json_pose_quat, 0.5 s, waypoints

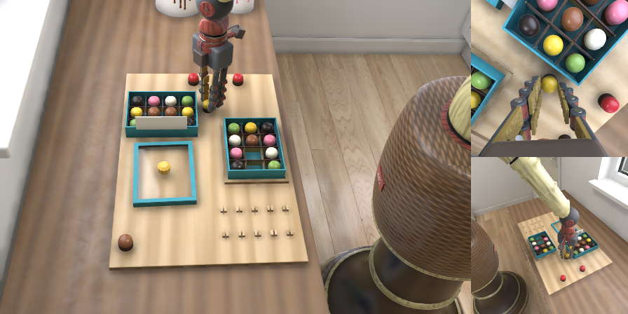R 609 -215 828, 0 0 -100, 72 -69 0, 27. Base. Camera 572 798 1722, -3 -68 -74, -100 -4 7
{"arm": {"position": [0.609, -0.215, 0.828], "rotation": [0.001, -0.919, -0.394, 0.001], "gripper": 0.027}, "base": [0.000, 0.000, 0.000]}

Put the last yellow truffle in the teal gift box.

{"arm": {"position": [0.600, -0.199, 0.849], "rotation": [-0.002, -0.904, -0.428, 0.001], "gripper": 0.025}}
